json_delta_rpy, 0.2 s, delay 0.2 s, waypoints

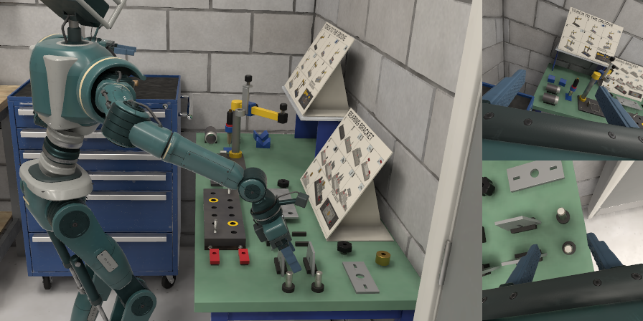R 246 -752 86, 42 -25 -88, -50 -87 0, 73. L 386 400 357, 87 -48 -12, -47 -88 8, 110. Base. Camera -507 -1571 750, 55 75 -36, 82 -58 4

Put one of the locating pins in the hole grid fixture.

{"right": {"position": {"x": -5.8, "y": -1.4, "z": -20.2}, "rotation": {"roll": -0.1, "pitch": 0.4, "yaw": 0.8}, "grip": 0.36}, "left": {"position": {"x": 0.0, "y": 0.0, "z": 0.1}}}
